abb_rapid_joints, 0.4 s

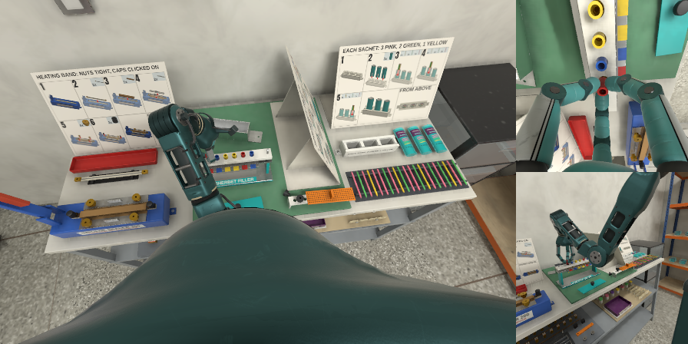R joints -21 24 108 -33 -104 -140, 502 102 151, 1 1 -100, -82 57 0, 8, tips 0 -12 152, 12 7 152, -11 6 152. Torso joints 697. Base. Head -7 62. Camera 94 -8 773, 47 -6 -88, -12 -99 0
MoveAbsJ [-21.2,23.7,108.1,-32.9,-103.5,-139.9], vmax, fine, tool0;
g_MoveTo 8.3;
Set_thumb [0.0,-11.7,151.9];
Set_index [11.6,6.7,151.8];
Set_middle [-10.7,6.2,151.8];
Set_torso [697.1];
Set_base [0.0,0.0,0.0];
Set_head [-7.0,62.0];

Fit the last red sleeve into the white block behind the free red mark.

MoveAbsJ [-21.1,23.1,107.3,-32.7,-102.2,-139.1], vmax, fine, tool0;
g_MoveTo 0.0;
Set_thumb [0.0,-1.9,146.9];
Set_index [-0.3,-0.2,144.9];
Set_middle [2.2,-1.2,143.9];
